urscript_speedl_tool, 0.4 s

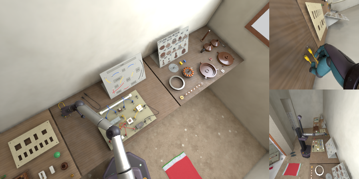R -468 1288 335, -31 87 39, -78 0 -62, 9, tips 18 30 106, 18 64 108, 6 44 74, -10 40 66, -21 39 59. Base. Camera 1323, 8 91 40, 100 -9 0

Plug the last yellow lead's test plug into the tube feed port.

speedl(in_tool([0.006, -0.001, 0.005, 0.00, 0.00, 0.00]), a=5)
rq_move(232)
set_thumb([0.000, 0.000, 0.000])
set_index([0.000, 0.000, 0.000])
set_middle([0.000, 0.000, 0.000])
set_ring([0.000, 0.000, 0.000])
set_little([0.000, 0.000, 0.000])
set_base([0.000, 0.000, 0.000])
